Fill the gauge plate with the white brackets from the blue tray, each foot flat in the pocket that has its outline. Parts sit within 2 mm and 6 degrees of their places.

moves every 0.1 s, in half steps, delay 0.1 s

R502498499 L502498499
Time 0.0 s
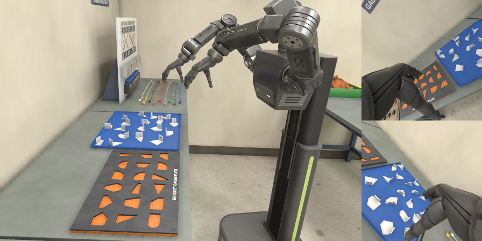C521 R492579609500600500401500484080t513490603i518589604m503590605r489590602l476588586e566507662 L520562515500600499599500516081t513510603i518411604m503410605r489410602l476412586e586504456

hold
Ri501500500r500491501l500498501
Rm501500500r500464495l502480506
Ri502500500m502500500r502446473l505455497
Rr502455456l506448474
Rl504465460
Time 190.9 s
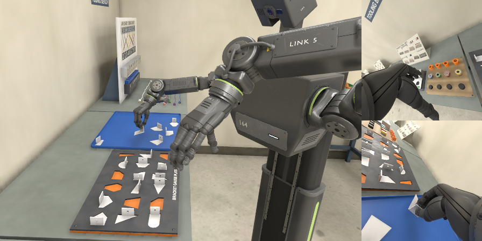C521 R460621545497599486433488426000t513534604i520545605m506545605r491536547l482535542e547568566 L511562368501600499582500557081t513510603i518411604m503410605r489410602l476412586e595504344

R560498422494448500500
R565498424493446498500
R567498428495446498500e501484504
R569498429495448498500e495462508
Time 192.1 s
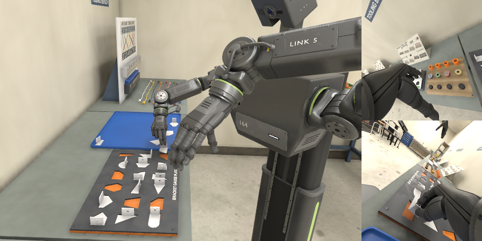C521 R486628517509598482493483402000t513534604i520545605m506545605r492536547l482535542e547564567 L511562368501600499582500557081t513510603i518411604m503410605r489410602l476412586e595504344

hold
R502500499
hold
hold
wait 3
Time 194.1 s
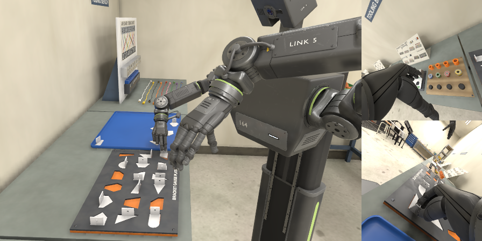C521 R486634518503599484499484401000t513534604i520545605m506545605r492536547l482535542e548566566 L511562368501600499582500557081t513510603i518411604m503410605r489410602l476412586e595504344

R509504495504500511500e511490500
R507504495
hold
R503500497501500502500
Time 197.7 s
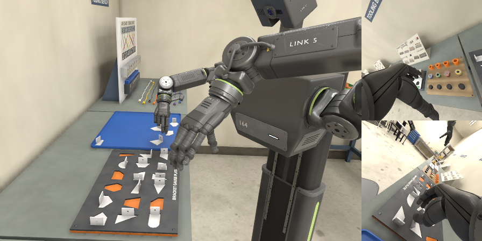C521 R487612517497599486500486401020t513523604i520556606m506556605r492534555l482532550e554556567 L511562368501600499582500557081t513510603i518411604m503410605r489410602l476412586e595504344

R487498533516518492500
R477496553525530486500e484456504
R467492570533542481500e475432503
R454486588542554480500e466418500
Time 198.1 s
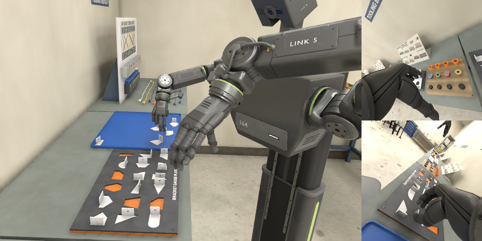C521 R484611525503600498486498401020t513523604i520556606m506556605r492534555l482532550e552550567 L511562368501600499582500557081t513510603i518411604m503410605r489410602l476412586e595504344

R441478597547564482500e456408495
R426468603550572485500e443404490
R412460600552578491500e432402483
R395454591551584498500e418404475
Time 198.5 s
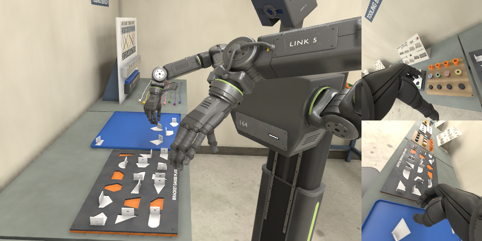C521 R473607541516597520452525416020t513523604i520556606m506556605r492534555l482532550e544535566 L511562368501600499582500557081t513510603i518411604m503410605r489410602l476412586e595504344

R381452575545586506500e406410467
R367454557538586516500e395420459
R357460535531582525500e388434453
R353472513522578530500e387450449
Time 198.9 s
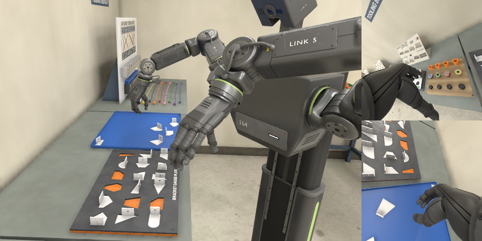C521 R453600553525592532419538454020t513523604i520556606m506556605r492534555l482532550e528522561 L511562368501600499582500557081t513510603i518411604m503410605r489410602l476412586e595504344

R352484494512572536500e386468447
R359500478502566538500e390486447
R368514469493562539500e398504451
R383528463486556537500e408516454
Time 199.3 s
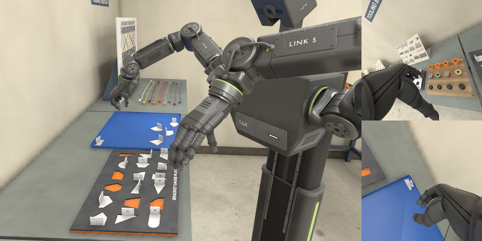C521 R430599551520594527403523490020t513523604i520556606m506556605r492534555l482532550e510519552 L511562368501600499582500557081t513510603i518411604m503410605r489410602l476412586e595504344

R398536462481552535500e419526460
R414542464478546532500e431528464
R429544469476540528500e443534473
R444542476477534524500e453534477
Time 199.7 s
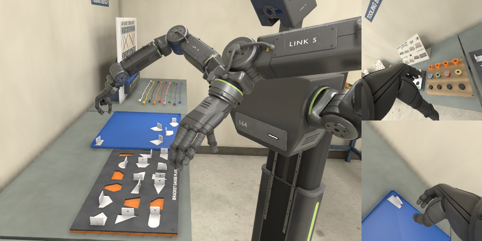C521 R416605545510598514401509513020t513523604i520556606m506556605r492534555l482532550e500522548 L511562368501600499582500557081t513510603i518411604m503410605r489410602l476412586e595504344

R459536483479528519500e466530483
R472528487482522515500e474526488
R482518492487516511500e485518493
hold
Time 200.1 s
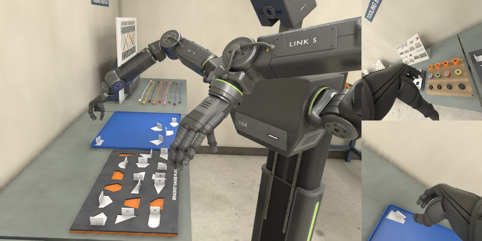C521 R408611542502600501404501529020t513523604i520556606m506556605r492534555l482532550e493527544 L511562368501600499582500557081t513510603i518411604m503410605r489410602l476412586e595504344

hold
hold
hold
hold
hold
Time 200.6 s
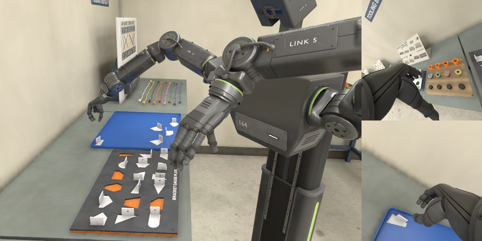C521 R407612542500600500405500530020t513523604i520556606m506556605r492534555l482532550e493528544 L511562368501600499582500557081t513510603i518411604m503410605r489410602l476412586e595504344

hold
R504498500
hold
R504496500
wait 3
R504518500
R504540500
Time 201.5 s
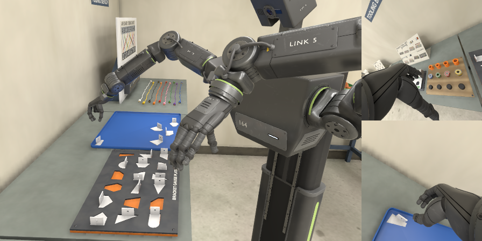C521 R407612542500600500405500530020t513523604i520556606m506556605r492534555l482532550e493528544 L511562368501600499582500557081t513510603i518411604m503410605r489410602l476412586e595504344

R504564500
R502576499
R504572499
R504560500
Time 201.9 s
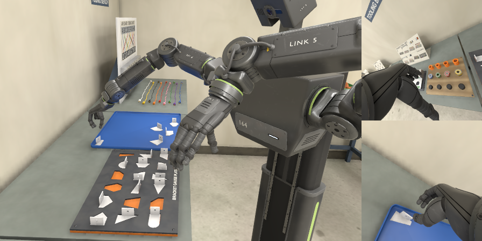C521 R407623542501600500405501530020t513523604i520556606m506556605r492534555l482532550e492537546 L511562368501600499582500557081t513510603i518411604m503410605r489410602l476412586e595504344

R504538500
hold
hold
hold
